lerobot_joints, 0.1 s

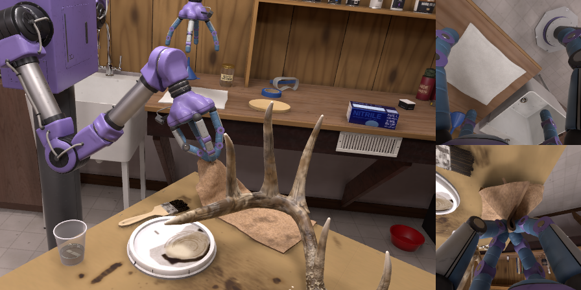R joints 23 12 118 56 -141 31, 627 -354 137, 52 -19 -83, 81 43 40, 2, tips 0 -10 177, 14 5 177, 0 12 178, -8 0 180. L joints 0 139 117 -68 83 -96, 444 406 297, 0 0 -100, 0 -100 0, 195, tips 0 110 179, 110 0 179, 0 -110 179, -110 0 179. Camera 698 -1289 583, -5 91 -41, 99 10 9
{"right_j1.pos": 22.9, "right_j2.pos": 12.1, "right_j3.pos": 118.3, "right_j4.pos": 55.5, "right_j5.pos": -140.9, "right_j6.pos": 30.8, "right_grip.pos": 1, "right_thumb_x.pos": 0.0, "right_thumb_y.pos": -10.1, "right_thumb_z.pos": 177.1, "right_index_x.pos": 13.7, "right_index_y.pos": 5.4, "right_index_z.pos": 177.0, "right_middle_x.pos": 0.1, "right_middle_y.pos": 11.9, "right_middle_z.pos": 178.3, "right_ring_x.pos": -8.3, "right_ring_y.pos": -0.2, "right_ring_z.pos": 180.5, "left_j1.pos": -0.2, "left_j2.pos": 139.0, "left_j3.pos": 116.6, "left_j4.pos": -68.2, "left_j5.pos": 83.0, "left_j6.pos": -95.7, "left_grip.pos": 100, "left_thumb_x.pos": 0.0, "left_thumb_y.pos": 109.8, "left_thumb_z.pos": 178.8, "left_index_x.pos": 109.9, "left_index_y.pos": 0.0, "left_index_z.pos": 178.8, "left_middle_x.pos": 0.0, "left_middle_y.pos": -109.9, "left_middle_z.pos": 178.8, "left_ring_x.pos": -109.9, "left_ring_y.pos": 0.0, "left_ring_z.pos": 178.8}

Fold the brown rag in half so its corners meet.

{"right_j1.pos": 26.0, "right_j2.pos": 13.5, "right_j3.pos": 114.5, "right_j4.pos": 52.1, "right_j5.pos": -135.2, "right_j6.pos": 26.9, "right_grip.pos": 0, "right_thumb_x.pos": 0.0, "right_thumb_y.pos": 13.5, "right_thumb_z.pos": 160.4, "right_index_x.pos": -19.3, "right_index_y.pos": 0.5, "right_index_z.pos": 152.1, "right_middle_x.pos": 0.3, "right_middle_y.pos": -24.4, "right_middle_z.pos": 150.0, "right_ring_x.pos": 32.0, "right_ring_y.pos": -0.4, "right_ring_z.pos": 146.3, "left_j1.pos": -0.3, "left_j2.pos": 139.0, "left_j3.pos": 116.5, "left_j4.pos": -68.2, "left_j5.pos": 83.0, "left_j6.pos": -95.7, "left_grip.pos": 100, "left_thumb_x.pos": 0.0, "left_thumb_y.pos": 109.8, "left_thumb_z.pos": 178.8, "left_index_x.pos": 109.9, "left_index_y.pos": 0.0, "left_index_z.pos": 178.8, "left_middle_x.pos": 0.0, "left_middle_y.pos": -109.9, "left_middle_z.pos": 178.8, "left_ring_x.pos": -109.9, "left_ring_y.pos": 0.0, "left_ring_z.pos": 178.8}
